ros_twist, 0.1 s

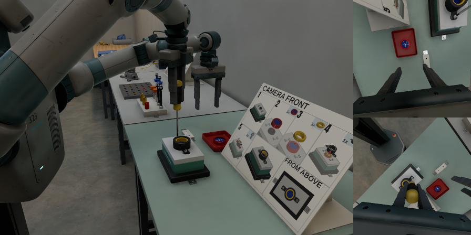R 483 203 229, 0 0 -100, 60 80 0, 29. L 615 397 137, 0 0 -100, -97 -26 0, 75. Base. Camera 449 -659 511, 3 93 -37, 100 -4 -1

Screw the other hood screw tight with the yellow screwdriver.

right_twist: {linear: {x: -0.003, y: -0.007, z: -0.004}, angular: {x: 0.04, y: 0.01, z: 2.18}}
right_gripper: {position: 0.020}
left_twist: {linear: {x: 0.000, y: 0.000, z: 0.000}, angular: {x: 0.00, y: 0.00, z: 0.00}}
left_gripper: {position: 0.075}
cmd_vel: {linear: {x: 0.000, y: 0.000}, angular: {z: 0.00}}
